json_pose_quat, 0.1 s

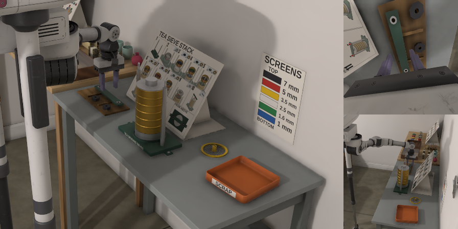R 681 458 61, 0 0 -100, -100 5 0, 46. Base. Camera -329 -1234 959, 55 70 -46, 80 -60 5
{"arm": {"position": [0.681, 0.458, 0.061], "rotation": [0.002, 0.689, -0.725, 0.000], "gripper": 0.046}, "base": [0.000, 0.000, 0.000]}

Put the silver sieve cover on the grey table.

{"arm": {"position": [0.684, 0.452, 0.108], "rotation": [0.003, 0.689, -0.725, 0.000]}}
